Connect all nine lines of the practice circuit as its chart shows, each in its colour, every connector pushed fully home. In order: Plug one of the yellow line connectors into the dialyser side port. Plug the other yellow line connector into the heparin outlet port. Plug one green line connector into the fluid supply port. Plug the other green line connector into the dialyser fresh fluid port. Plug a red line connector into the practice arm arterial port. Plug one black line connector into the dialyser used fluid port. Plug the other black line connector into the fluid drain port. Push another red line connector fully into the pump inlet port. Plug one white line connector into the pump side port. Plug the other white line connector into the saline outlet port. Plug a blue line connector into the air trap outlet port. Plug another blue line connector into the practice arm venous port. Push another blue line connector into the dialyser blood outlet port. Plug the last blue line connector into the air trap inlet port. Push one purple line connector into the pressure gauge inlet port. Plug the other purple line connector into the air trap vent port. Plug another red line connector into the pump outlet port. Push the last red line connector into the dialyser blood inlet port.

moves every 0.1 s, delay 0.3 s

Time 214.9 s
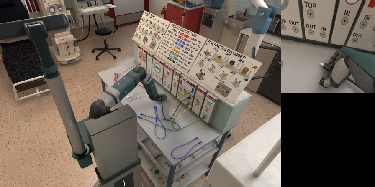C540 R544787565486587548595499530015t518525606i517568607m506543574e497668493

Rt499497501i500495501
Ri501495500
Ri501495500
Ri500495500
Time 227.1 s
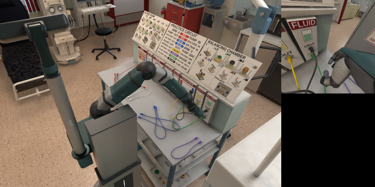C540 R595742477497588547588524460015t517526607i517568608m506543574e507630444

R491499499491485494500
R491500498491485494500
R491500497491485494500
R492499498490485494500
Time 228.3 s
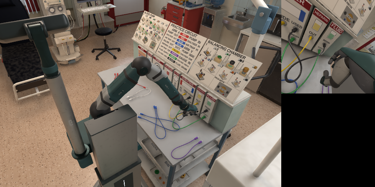C540 R585742472506600505597493523015t517526607i517568608m506543574e501624444

R498500500498497499500
hold
hold
hold
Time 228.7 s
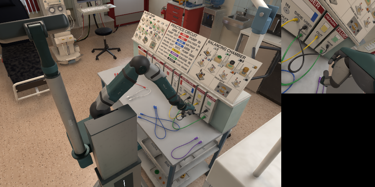C540 R582742471511599497593490535015t517526607i517568608m506543574e499623444

B504500500
B510500500
B518500500
B525500500
B532500500
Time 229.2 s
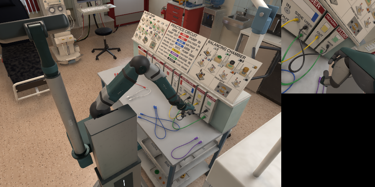C540 R581742473511599497593491535015t517526607i517568608m506543574e498623445

B538500500
B545500500
B551500500
B556500499
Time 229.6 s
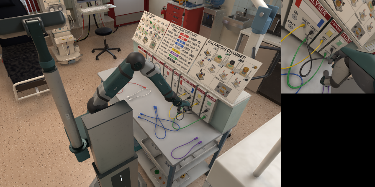C540 R574742483511599497593491535015t517526607i517568608m506543574e491623456

B560500499
B564500499
B567500500
B570500499
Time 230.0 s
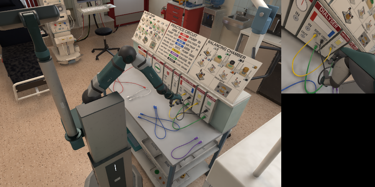C540 R560742506511599497593491535015t517526607i517568608m506543574e478623476

B572500499
B574500499
B574500500
B573500499
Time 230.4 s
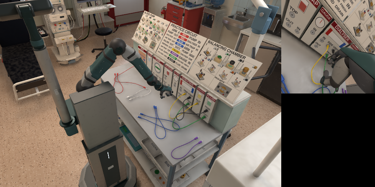C540 R543742531511599497593490535015t517526607i517568608m506543574e462623500

B571500499
B570500499
B567500500
B564500499
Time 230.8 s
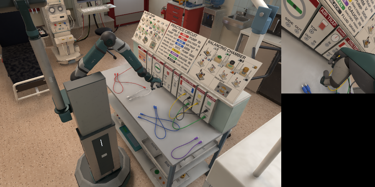C540 R527742556511599497593490535015t517526607i517568608m506543574e445623527

B559500499
B554500499
B550500500
B544500500
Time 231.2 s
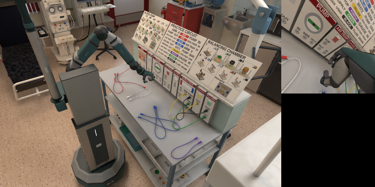C540 R514742576511599497593490534015t517526607i517568608m506543574e430623549

B538500500
B531500500
B524500500
B516500500
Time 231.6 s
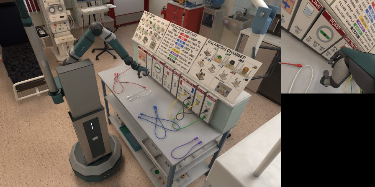C540 R502742594511599497593490534015t517526607i517568608m506543574e420623566

B509500500
hold
hold
hold
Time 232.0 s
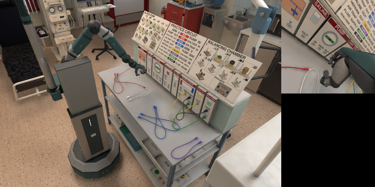C540 R499742599511599497593490534015t517526607i517568608m506543574e416623572

hold
R502503502496495498500
R504507504493490496500
R505510506491488494500
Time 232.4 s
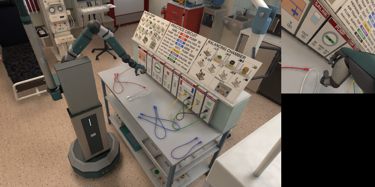C540 R499742599511599497593490534015t517526607i517568608m506543574e416623572

R505511506490487494500
R504511506490487494500
R504512505490487493500
R505513505490487493500
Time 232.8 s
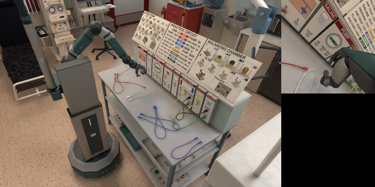C540 R501745600520597487586489551015t517526607i517568608m506543574e419626574

R505514506490488494500
R504516506490488494500
R504518506490488493500
R505520507490488493500
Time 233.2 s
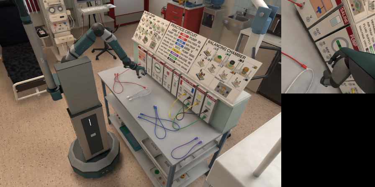C540 R504751602532592478573491567015t517526607i517568608m506543574e422630577

R507522507489488493500
R508528507489488493500
R508534506491490493500
R506537504494493495500
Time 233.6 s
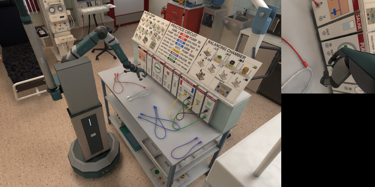C540 R507759604546584471559495580015t517526607i517568608m506543574e427638580

R503536502
R501529501499499499500
R501521501
R500511501
